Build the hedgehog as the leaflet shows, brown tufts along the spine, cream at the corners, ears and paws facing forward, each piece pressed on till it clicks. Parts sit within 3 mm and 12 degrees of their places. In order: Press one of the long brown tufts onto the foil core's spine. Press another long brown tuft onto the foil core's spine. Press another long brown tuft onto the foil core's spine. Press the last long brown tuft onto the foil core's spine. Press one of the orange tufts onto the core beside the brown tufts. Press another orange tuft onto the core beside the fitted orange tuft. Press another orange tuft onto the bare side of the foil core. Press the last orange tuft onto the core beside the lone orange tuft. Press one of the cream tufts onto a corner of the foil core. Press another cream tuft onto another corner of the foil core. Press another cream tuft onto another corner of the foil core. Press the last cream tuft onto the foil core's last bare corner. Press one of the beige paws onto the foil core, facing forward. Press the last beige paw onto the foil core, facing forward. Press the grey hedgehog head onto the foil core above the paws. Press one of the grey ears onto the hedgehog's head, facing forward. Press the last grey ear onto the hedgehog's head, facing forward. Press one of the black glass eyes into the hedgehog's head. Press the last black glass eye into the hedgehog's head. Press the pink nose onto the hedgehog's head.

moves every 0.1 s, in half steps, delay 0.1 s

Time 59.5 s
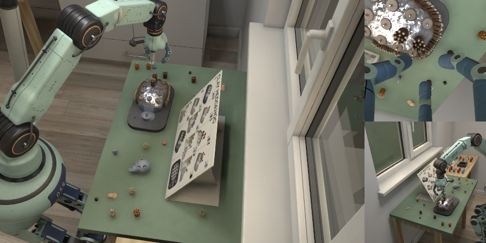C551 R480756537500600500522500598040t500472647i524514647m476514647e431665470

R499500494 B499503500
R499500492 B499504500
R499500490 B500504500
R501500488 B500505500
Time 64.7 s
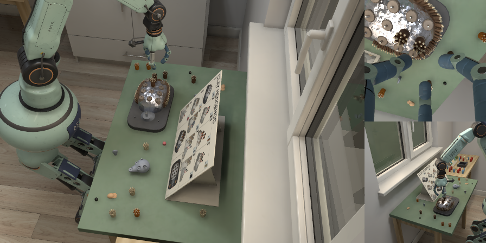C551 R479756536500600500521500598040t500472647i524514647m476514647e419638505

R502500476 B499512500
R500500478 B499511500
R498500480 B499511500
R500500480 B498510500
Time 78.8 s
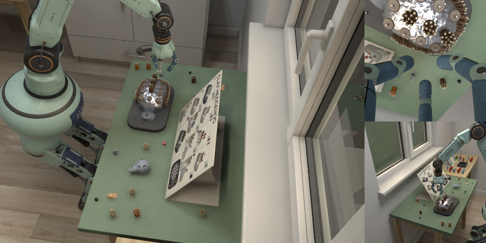C551 R491757529499600499521501598035t500475646i522513646m478513646e426642515

R574508559
R574508557
R574508555
R570518553
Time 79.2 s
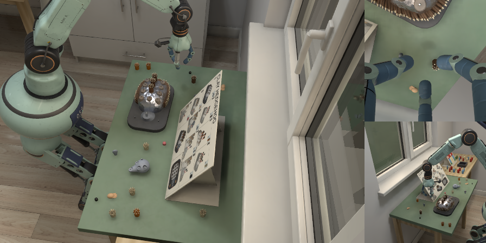C551 R507759542500600500521501598035t500474646i522513646m478513646e439651521

R566534554t500499500i501501500m499501500
R548556539
R524576522
R511578509
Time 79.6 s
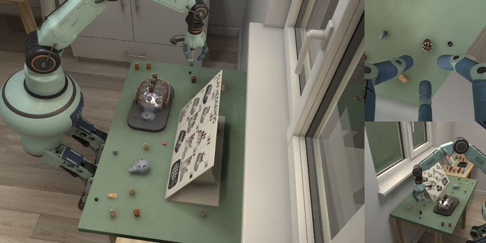C551 R519768552499600500521501598037t500474646i523513646m477513646e450664527

R504566504
R500546500
R500526498
R500512498
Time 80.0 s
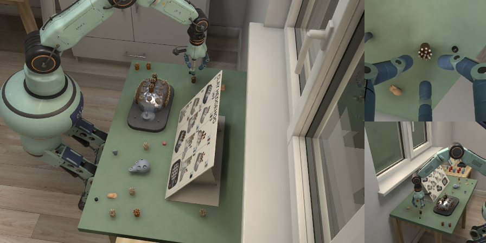C551 R520781553500600500521500598037t500473646i523514646m477513646e453669528

hold
R500502500
hold
hold
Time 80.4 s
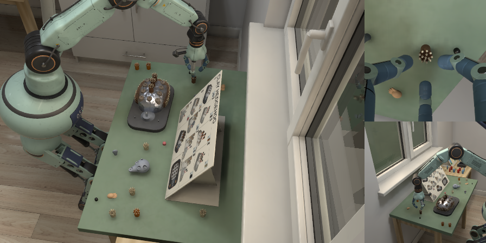C551 R520782553500600500521500598037t500473646i523514646m477513646e454669528

R500504500500502500500
R500510498
R500524498
R498538500
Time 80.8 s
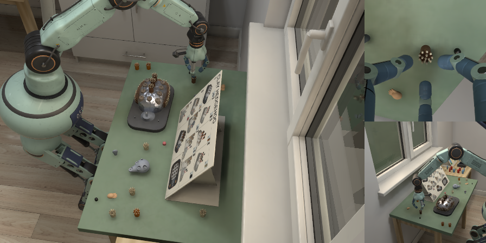C551 R520784553500600500522500598037t500473646i523514646m477513646e454671529

R498546500
R498546500
R500536500
R500522500
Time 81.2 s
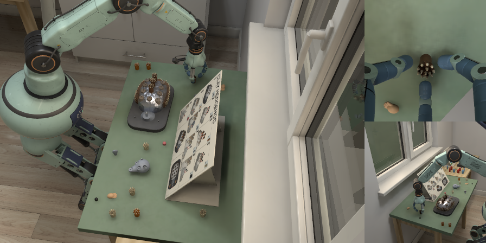C551 R520794553500600500522500598037t500473646i523514646m477513646e457676530

R500508500
R500502500
hold
Rt500505500i496498500m504498500
hold
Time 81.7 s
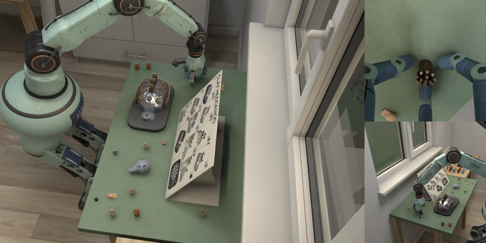C551 R520796553500600500522500598037t500474646i523513646m477513646e458676530

Rt500505500i496498500m504498500
Rt500505500i496498500m504498500
Rt500505500i496498500m504498500
Rt500505500i496498500m504497500
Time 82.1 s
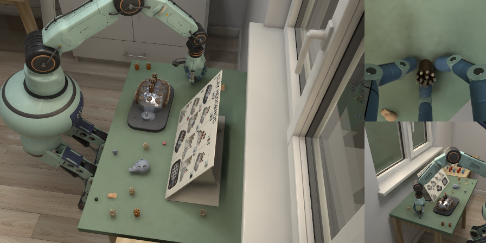C551 R520796553500600500522500598025t500481646i518511646m482511646e458676530

Rt500505500i496497500m504497500
Rt500505500i496497500m504497500
Rt500501500i496497500m504498500
Rt500505498i494496497m506496497
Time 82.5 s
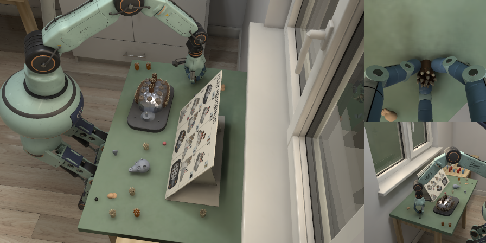C551 R520795553500600500522500598016t500485647i515509647m486508647e458676530

Rt500512494i485491491m515491491
Rt500519489i477487484m523487484
Rt500519489
hold
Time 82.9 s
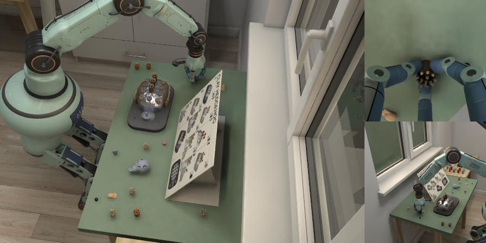C551 R520796553500600500522500598013t500487646i513508646m487507646e458676530

hold
R500492500
R500482500
R498464500
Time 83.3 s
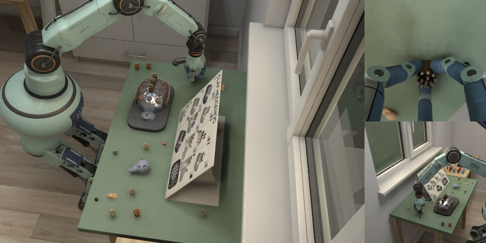C551 R520794553500600500522500598013t500487646i513508646m487507646e457675530

R498446500
R498428498
R493416493
R476416480
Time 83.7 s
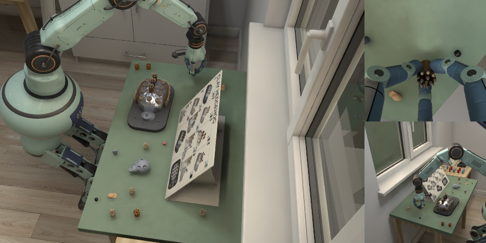C551 R519778552501600500522500598013t500487646i513508646m487507646e452666527

R461424468
R449436457
R441448448
R438456446
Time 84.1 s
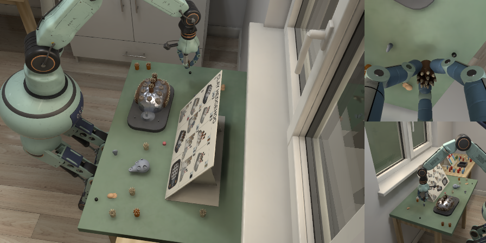C551 R508764543501600500522499598013t500487646i513508646m487507646e440652521

R438460444
R436468438
R435480436
R437490436
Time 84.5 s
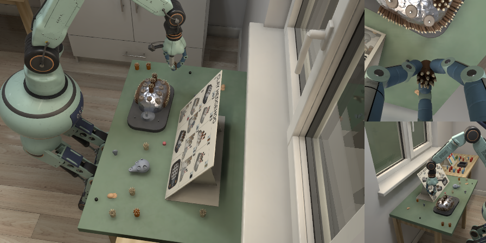C551 R494757530501600501522499598013t500487646i513508646m487507646e426642514

R437498436
R437502434
R437506432
R441522436
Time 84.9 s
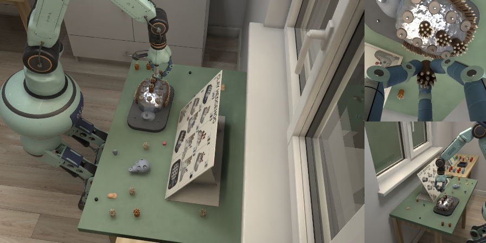C551 R480757515501600501522499598013t500487646i513508646m487507646e416636509

R450538447
R471548471498500502500
R487552491
R498538500
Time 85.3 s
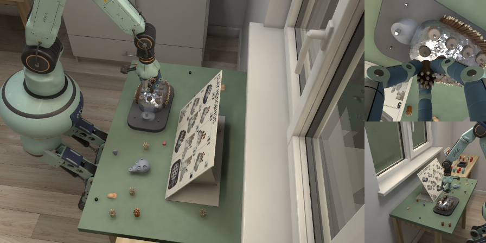C551 R473767508500600500522500598013t500487646i513508646m487507646e418637507

R500524500
R500512500
hold
hold
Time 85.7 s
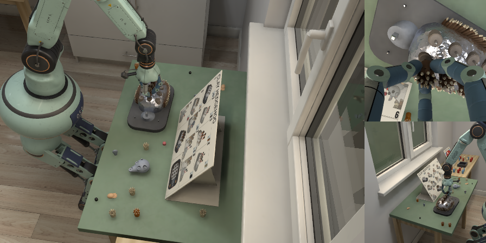C551 R473771508500600500522500598013t500487646i513508646m487507646e421639507

Rt500517490i479486485m522488485
hold
R500500498
hold
R500502498
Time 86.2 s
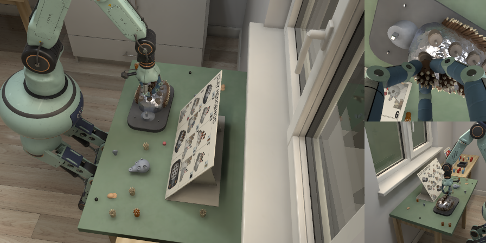C551 R473771508500600500522500598013t500487646i513508646m487507646e421639507

R500504498
R500504500
R500506500
R500506500
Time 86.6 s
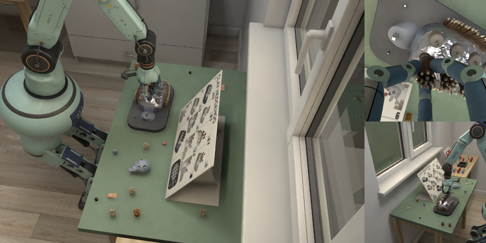C551 R473771507500600500522500598013t500487646i513508646m487507646e421639507

R500506500
R500506500
R500506500
R500506500
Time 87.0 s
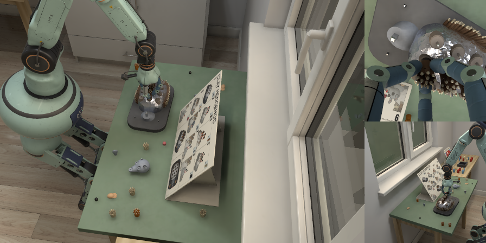C551 R473773507500600500522500598013t500487646i513508646m487507646e422639507

R500506500
R500508500
R500508500
R500506500
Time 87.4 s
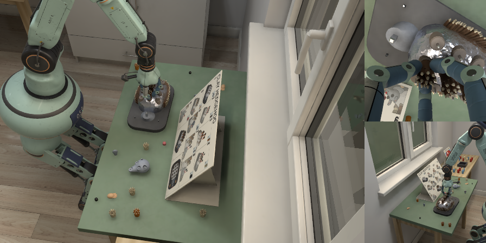C551 R473774507500600500522500598013t500487646i513507646m487507646e424640507

R500508500
R500510500i478488485m522489486
R500500500
hold
hold
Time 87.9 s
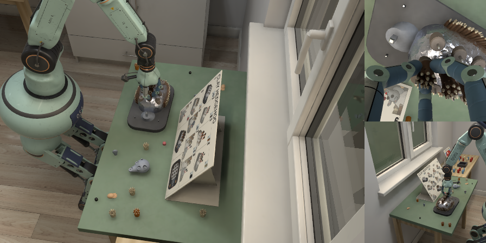C551 R473774507500600500522500598013t500487646i513508646m487507646e423640507

hold
hold
hold
hold
R500500500
hold
R500498500
hold
R500500500
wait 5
Rt500515492i480488487m520489487
Rt500507497i490494495m509495495
Rt500499500i501500500m499500500
Rt500498500i502501500m498501500
Rt500496500i503502500m497502500
Rt500492500i506504500m494504500
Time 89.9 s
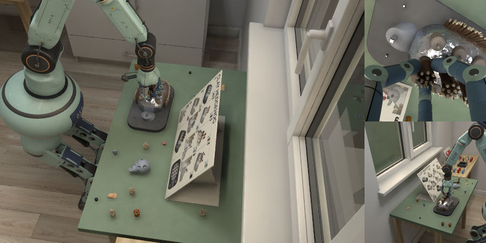C551 R473774507500600500522500598019t500484646i516509646m485509646e423640507

Rt500492500i506504500
Ri503502500
hold
R500494500
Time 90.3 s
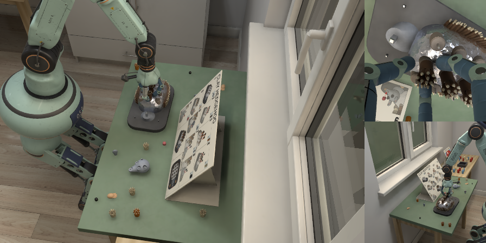C551 R473774507500600500522500598032t500476646i521512646m480512646e423640507

R500486500
R500472500
R500456500
R500442516
